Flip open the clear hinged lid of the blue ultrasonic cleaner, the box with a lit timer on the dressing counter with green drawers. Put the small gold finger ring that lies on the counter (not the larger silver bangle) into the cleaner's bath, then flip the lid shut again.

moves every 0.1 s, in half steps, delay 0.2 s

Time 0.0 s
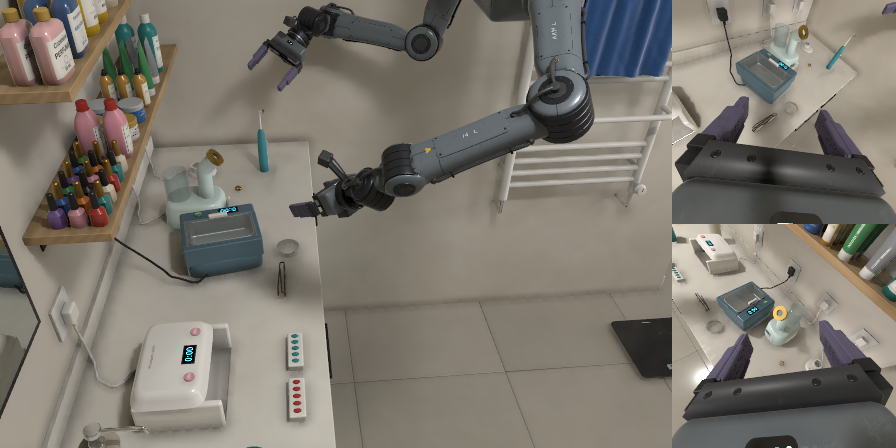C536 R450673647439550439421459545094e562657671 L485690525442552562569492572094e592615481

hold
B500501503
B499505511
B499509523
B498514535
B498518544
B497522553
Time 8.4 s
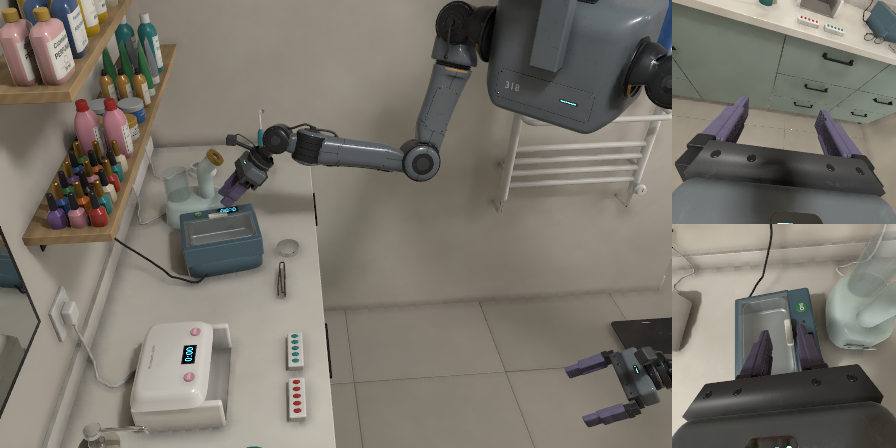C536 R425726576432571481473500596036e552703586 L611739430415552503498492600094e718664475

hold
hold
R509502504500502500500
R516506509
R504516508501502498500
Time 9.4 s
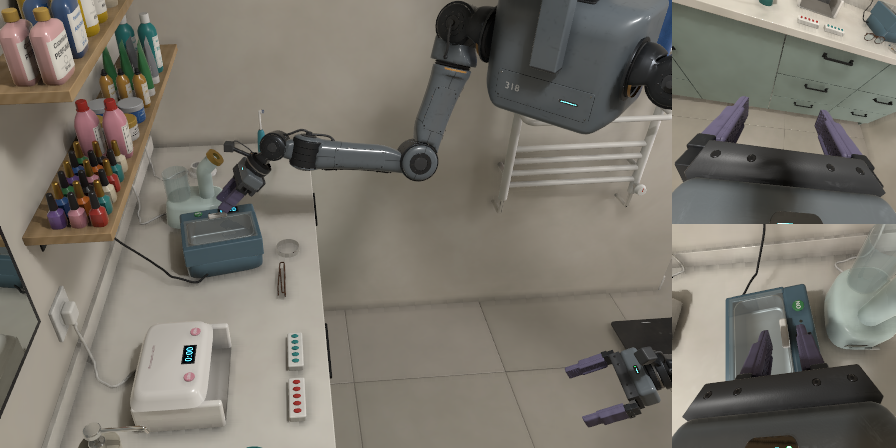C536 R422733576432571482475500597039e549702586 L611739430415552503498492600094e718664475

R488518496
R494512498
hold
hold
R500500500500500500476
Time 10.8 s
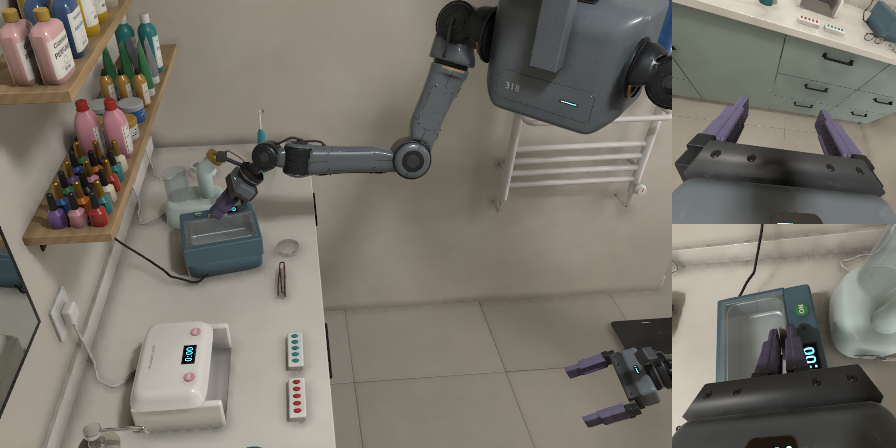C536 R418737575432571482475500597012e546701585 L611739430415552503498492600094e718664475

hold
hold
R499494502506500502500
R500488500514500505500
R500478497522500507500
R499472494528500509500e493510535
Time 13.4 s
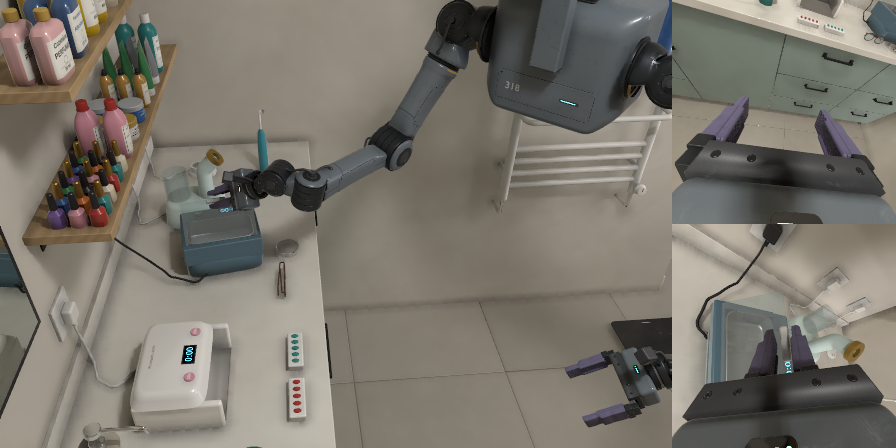C536 R421719566419550531483429568036e534697591 L611739430415552503498492600094e718664475

R500500500496500499509
R500500500490500497500
R499502502481498496505
R499500502472498494500
R500500503467500490500
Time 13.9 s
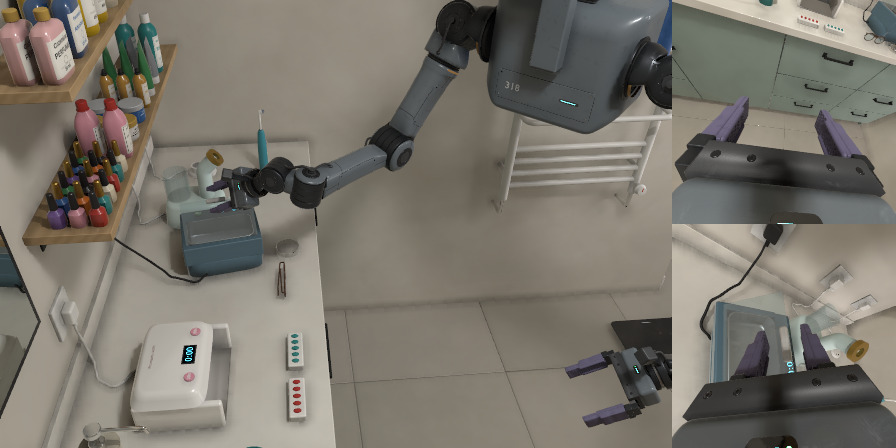C536 R420719566420554526481435574050e535698592 L611739430415552503498492600094e718664475

R500504500464500491500
R499506502464500491503
R500508503464500491500e521510499
R499506502464500491500
R500506500464500491500
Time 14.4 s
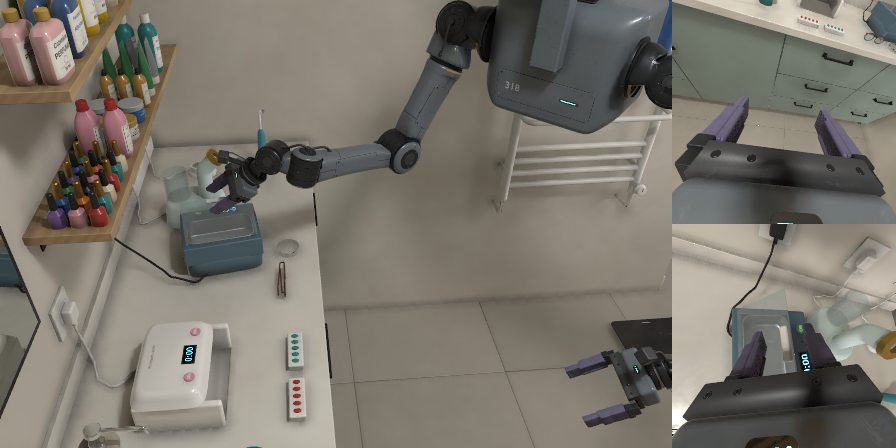C536 R420720566425566506476465591053e540700592 L611739430415552503498492600094e718664475

R500504497463500492500
R501504496463500492500
R503504492464498491500
R502502491464498491500
R504500488468500493503
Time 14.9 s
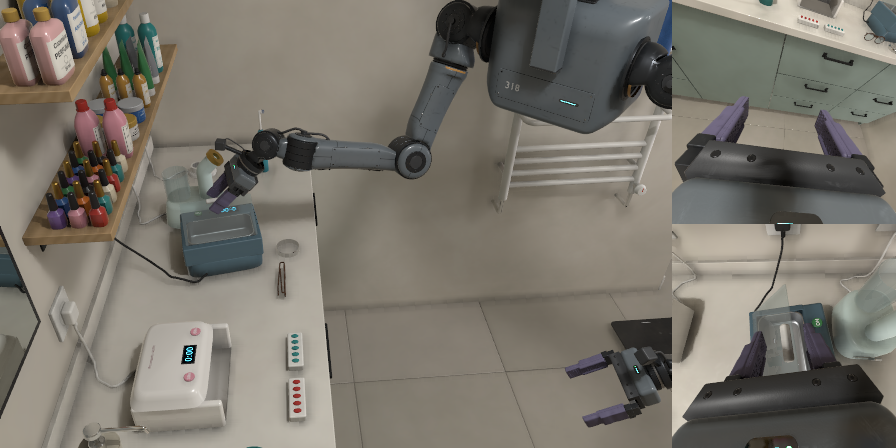C536 R421722566432571482474500597053e546699582 L611739430415552503498492600094e718664475

R506496482472500494500
R508488473484500495493
R508478463498500499500e504504501
R511476453510500503500
R513480450519500504500
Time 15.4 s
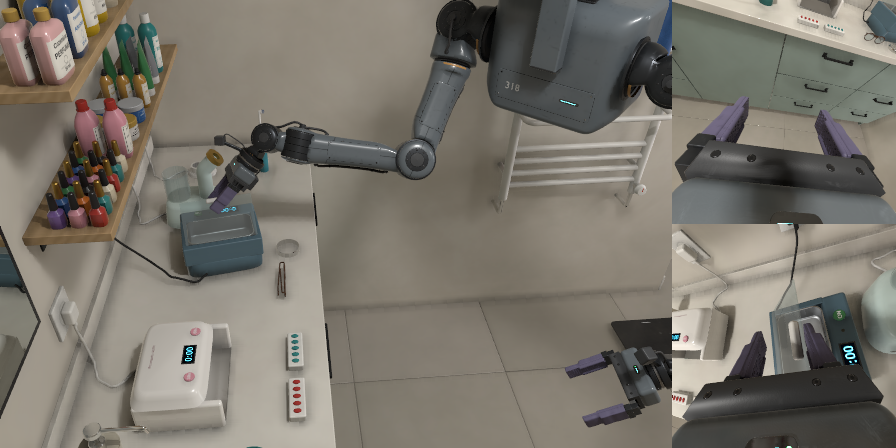C536 R422719559435569468475520595057e547695573 L611739430415552503498492600094e718664475

R513488447524500505500
R512498451524500505500
R511502458518498503500
R508504466510498503500
R507506475506500502500
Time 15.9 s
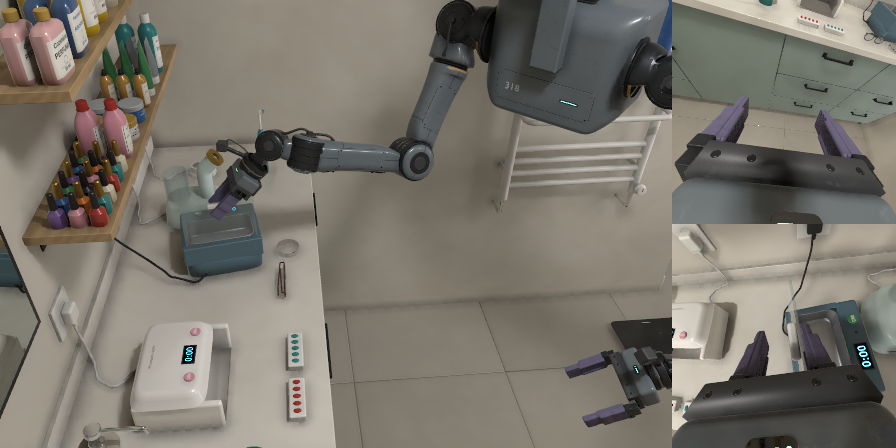C536 R426715547432571482475500597046e545698580 L611739430415552503498492600094e718664475

R505506484504500501500
R502506491
hold
R500500500
hold
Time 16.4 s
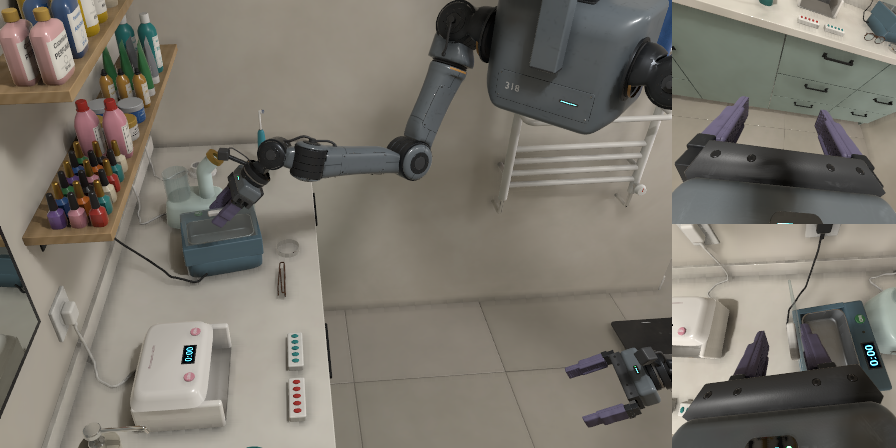C536 R426716543431571484475497597046e544697579 L611739430415552503498492600094e718664475

hold
R507498508500500500505
R517494518497500500500e514512515
R538484526496500499500e523520525
R559474532e530526533
R573472540498500499505e531530549
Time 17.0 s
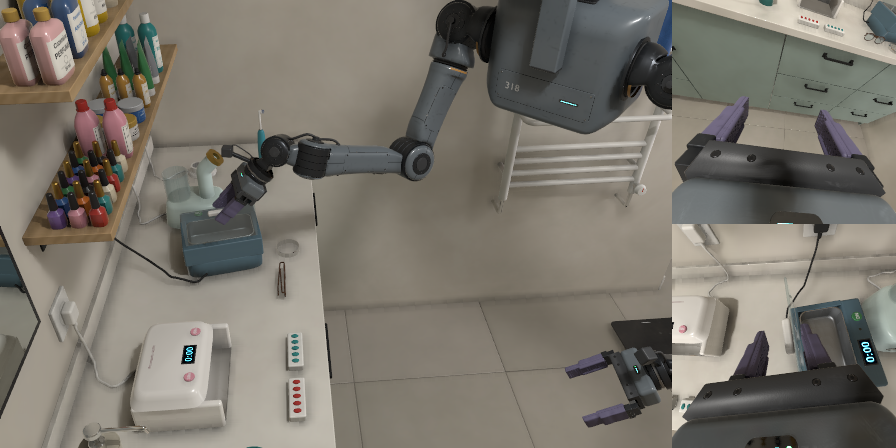C536 R431714547431570483475499597046e547700582 L611739430415552503498492600094e718664475

R580478550500500497497e529532565
R572500567500502497500e539530567
R563524583500504497500e559528555
R554538594501504496500e576524535
R547538591501504496500e580516520
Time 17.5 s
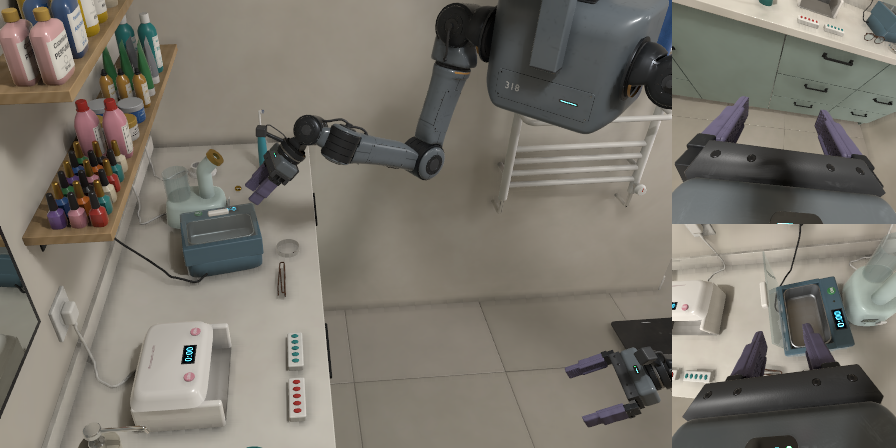C536 R450712563432571483476500597048e559708597 L611739430415552503498492600094e718664475

R527524558e547508531
R507508520e510506550
Re491504558
Re488502556
R501502498500500500503e488502566
